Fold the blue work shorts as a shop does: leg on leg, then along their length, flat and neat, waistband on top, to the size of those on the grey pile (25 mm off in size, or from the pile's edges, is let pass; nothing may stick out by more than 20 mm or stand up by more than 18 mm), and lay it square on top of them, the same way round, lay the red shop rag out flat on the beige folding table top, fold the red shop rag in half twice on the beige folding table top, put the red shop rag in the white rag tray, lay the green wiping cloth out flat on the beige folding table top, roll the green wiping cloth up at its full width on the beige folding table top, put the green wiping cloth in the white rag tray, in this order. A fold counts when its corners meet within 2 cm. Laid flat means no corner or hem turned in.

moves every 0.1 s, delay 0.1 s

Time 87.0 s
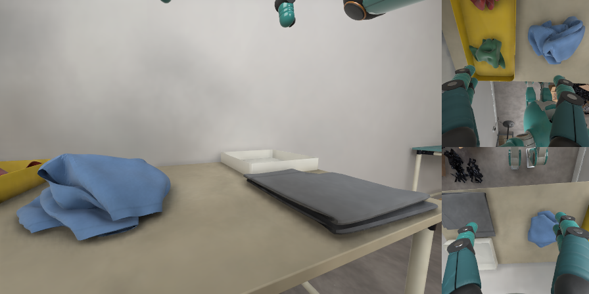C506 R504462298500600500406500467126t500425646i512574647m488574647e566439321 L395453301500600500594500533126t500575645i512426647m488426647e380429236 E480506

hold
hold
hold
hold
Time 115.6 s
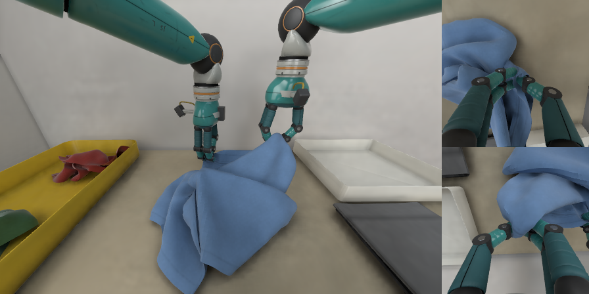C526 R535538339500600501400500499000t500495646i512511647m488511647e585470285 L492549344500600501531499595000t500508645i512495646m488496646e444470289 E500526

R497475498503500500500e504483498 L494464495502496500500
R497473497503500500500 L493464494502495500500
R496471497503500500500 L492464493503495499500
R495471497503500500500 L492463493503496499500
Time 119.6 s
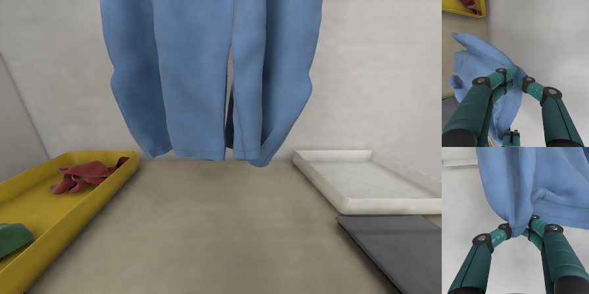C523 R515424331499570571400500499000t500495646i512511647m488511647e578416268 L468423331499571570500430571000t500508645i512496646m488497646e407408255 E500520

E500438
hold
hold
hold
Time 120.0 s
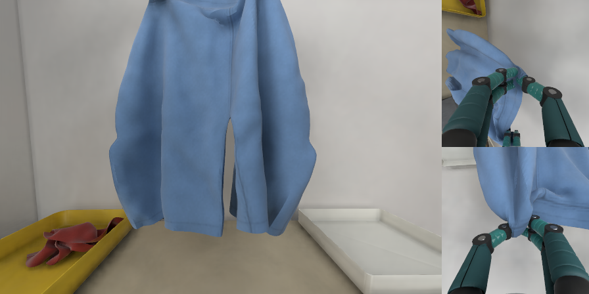C505 R516434330499570571400500499000t500495646i512511647m488511647e579426267 L469433330499571570500430571000t500508645i512496646m488497646e408418255 E500504

hold
hold
hold
hold
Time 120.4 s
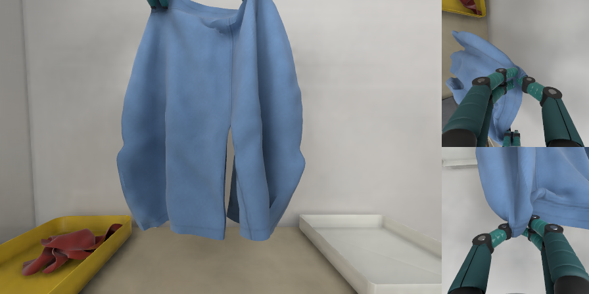C503 R516434330499570571400500499000t500495646i512511647m488511647e579426267 L469434330499571570500430571000t500508645i512496646m488497646e408419255 E500503

hold
hold
hold
hold
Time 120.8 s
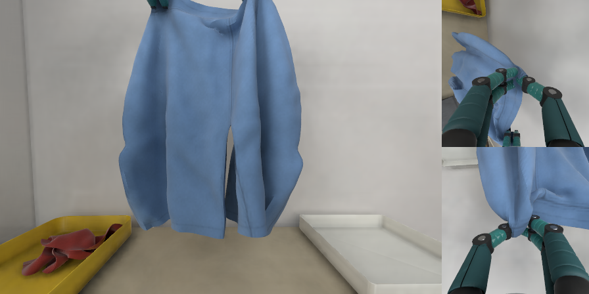C503 R515434330499570571400500499000t500495646i512511647m488511647e579426267 L469434330499571570500430571000t500508645i512496646m488497646e408419255 E500503

hold
hold
hold
hold
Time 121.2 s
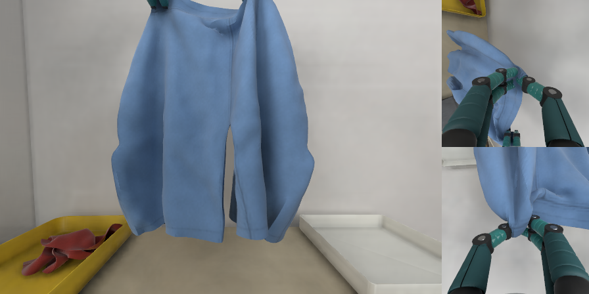C503 R516434330499570571400500499000t500495646i512511647m488511647e579426267 L469434330499571570500430571000t500508645i512496646m488497646e408419255 E500503

hold
hold
hold
hold
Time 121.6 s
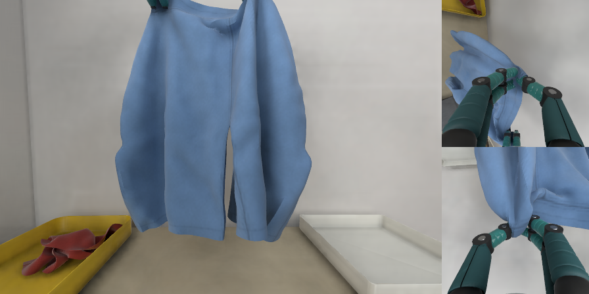C503 R516434330499570571400500499000t500495646i512511647m488511647e579426267 L469434330499571570500430571000t500508645i512496646m488497646e408419255 E500503

hold
hold
hold
hold
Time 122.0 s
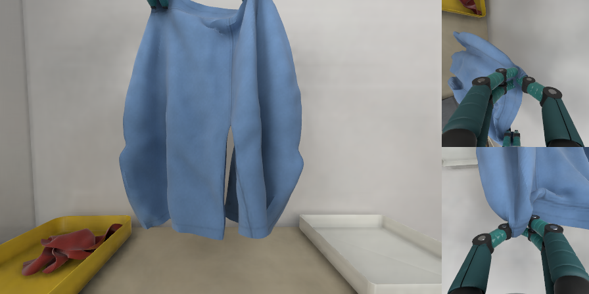C503 R516434330499570571400500499000t500495646i512511647m488511647e579426267 L469434330499571570500430571000t500508645i512496646m488497646e408419255 E500503

hold
hold
hold
hold
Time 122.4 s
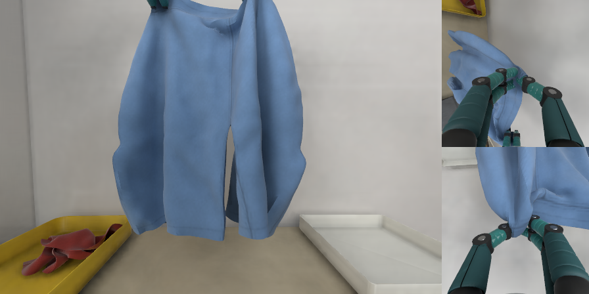C503 R516434330499570571400500499000t500495646i512511647m488511647e579426267 L469434330499571570500430571000t500508645i512496646m488497646e408419255 E500503

hold
hold
hold
hold
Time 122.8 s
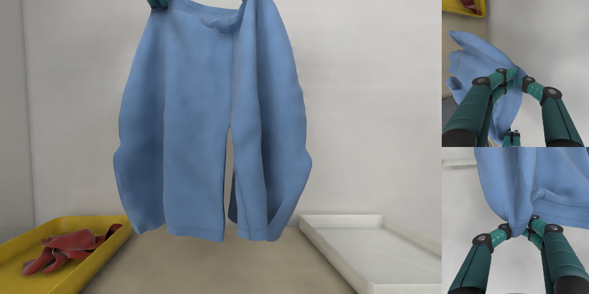C503 R516434330499570571400500499000t500495646i512511647m488511647e579426267 L469434330499571570500430571000t500508645i512496646m488497646e408419255 E500503

hold
hold
hold
hold
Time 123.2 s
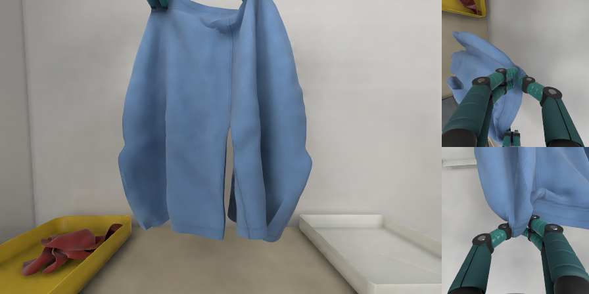C503 R516434330499570571400500499000t500495646i512511647m488511647e579426267 L469434330499571570500430571000t500508645i512496646m488497646e408419255 E500503

hold
hold
hold
hold
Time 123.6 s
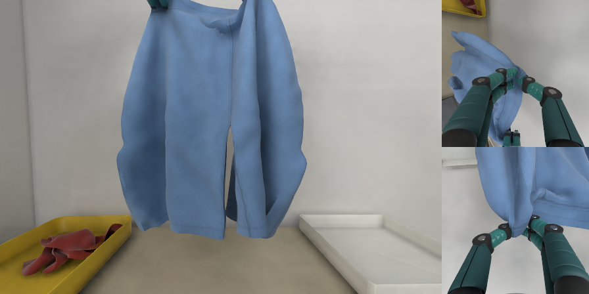C503 R516434330499570571400500499000t500495646i512511647m488511647e579426267 L469434330499571570500430571000t500508645i512496646m488497646e408419255 E500503

hold
hold
hold
hold
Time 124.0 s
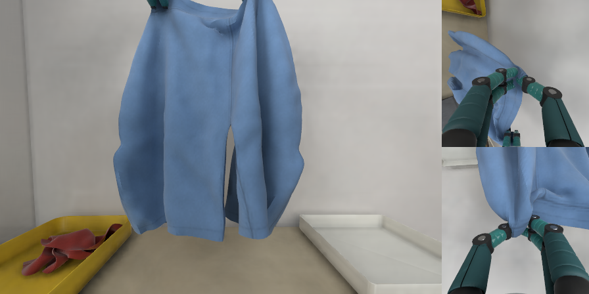C503 R516434330499570571400500499000t500495646i512511647m488511647e579426267 L469434330499571570500430571000t500508645i512496646m488497646e408419255 E500503

hold
hold
hold
hold
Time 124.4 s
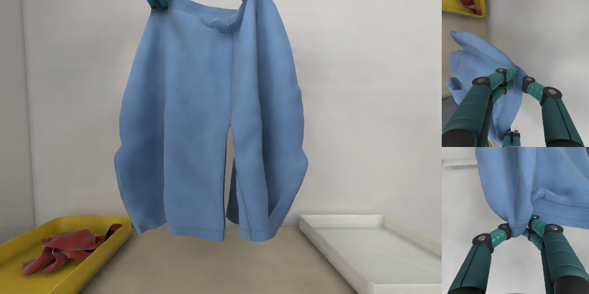C503 R516434330499570571400500499000t500495646i512511647m488511647e579426267 L469434330499571570500430571000t500508645i512496646m488497646e408419255 E500503

hold
hold
hold
hold
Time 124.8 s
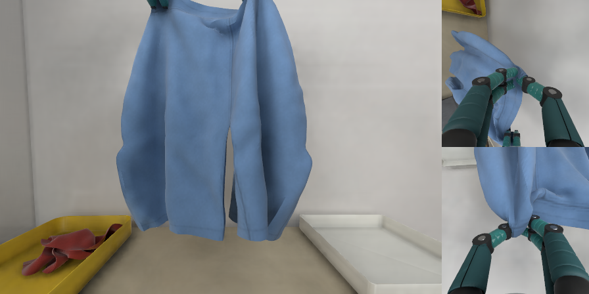C503 R516434330499570571400500499000t500495646i512511647m488511647e579426267 L469434330499571570500430571000t500508645i512496646m488497646e408419255 E500503

hold
hold
hold
hold
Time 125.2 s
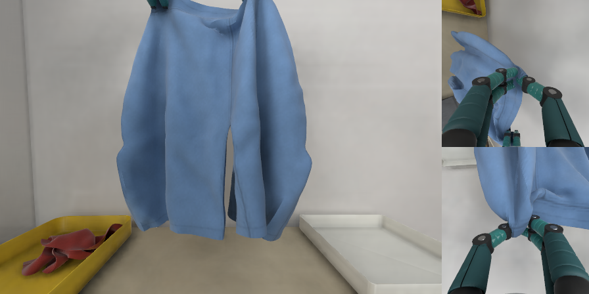C503 R516434330499570571400500499000t500495646i512511647m488511647e579426267 L469434330499571570500430571000t500508645i512496646m488497646e408419255 E500503

hold
hold
hold
hold
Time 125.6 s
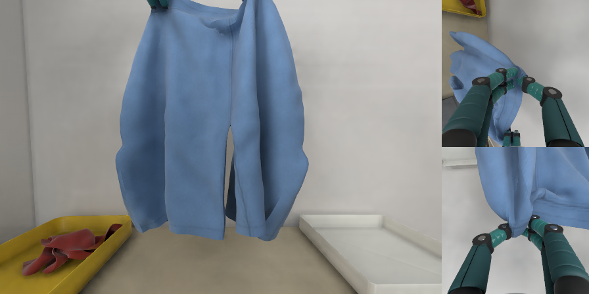C503 R516434330499570571400500499000t500495646i512511647m488511647e579426267 L469434330499571570500430571000t500508645i512496646m488497646e408419255 E500503

hold
hold
hold
hold
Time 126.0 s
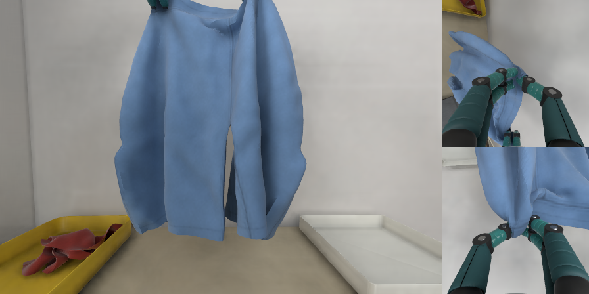C503 R516434330499570571400500499000t500495646i512511647m488511647e579426267 L469434330499571570500430571000t500508645i512496646m488497646e408419255 E500503

hold
hold
hold
hold
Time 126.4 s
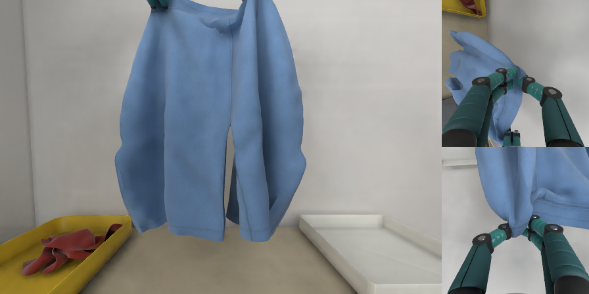C503 R516434330499570571400500499000t500495646i512511647m488511647e579426267 L469434330499571570500430571000t500508645i512496646m488497646e408419255 E500503

hold
hold
hold
hold
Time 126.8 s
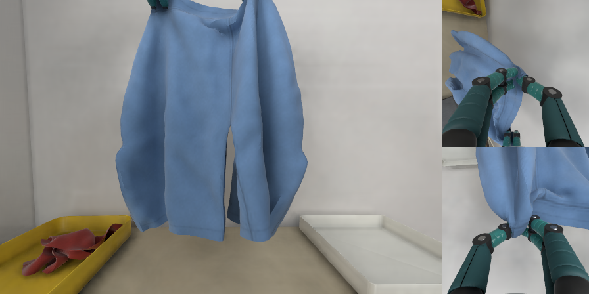C503 R516434330499570571400500499000t500495646i512511647m488511647e579426267 L469434330499571570500430571000t500508645i512496646m488497646e408419255 E500503

hold
hold
hold
hold
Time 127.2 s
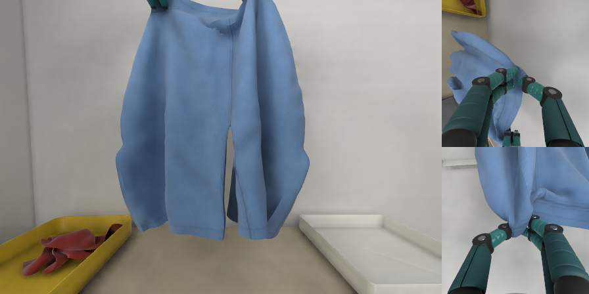C503 R516434330499570571400500499000t500495646i512511647m488511647e579426267 L469434330499571570500430571000t500508645i512496646m488497646e408419255 E500503

hold
hold
hold
hold
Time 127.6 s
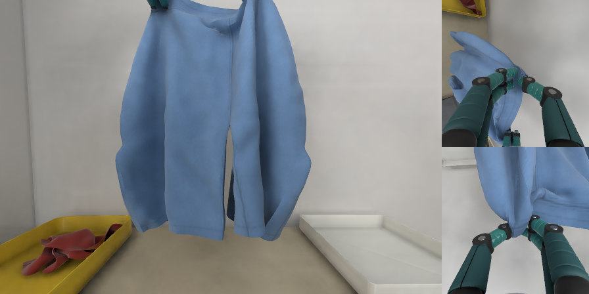C503 R516434330499570571400500499000t500495646i512511647m488511647e579426267 L469434330499571570500430571000t500508645i512496646m488497646e408419255 E500503

hold
hold
hold
hold
hold
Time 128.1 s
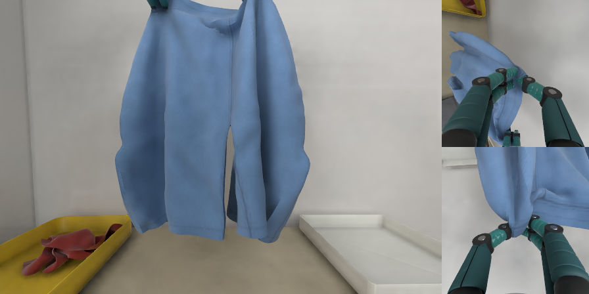C503 R516434330499570571400500499000t500495646i512511647m488511647e579426267 L469434330499571570500430571000t500508645i512496646m488497646e408419255 E500503

hold
hold
hold
hold
